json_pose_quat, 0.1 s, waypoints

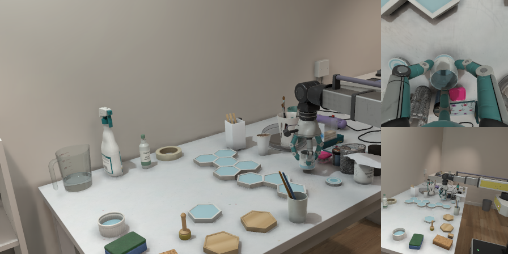R 703 -123 53, 1 0 -100, 76 -65 1, 47, tips 0 -32 146, 27 15 146, -28 16 146. Camera -177 921 615, 81 -51 -30, -55 -83 -8
{"arm": {"position": [0.703, -0.123, 0.053], "rotation": [0.002, 0.909, 0.417, 0.003], "gripper": 0.047, "thumb": [0.000, -0.032, 0.146], "index": [0.027, 0.015, 0.146], "middle": [-0.028, 0.016, 0.146]}}

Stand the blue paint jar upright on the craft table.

{"arm": {"position": [0.703, -0.123, 0.033], "gripper": 0.033, "thumb": [0.000, -0.024, 0.144], "index": [0.015, 0.010, 0.142], "middle": [-0.015, 0.009, 0.142]}}
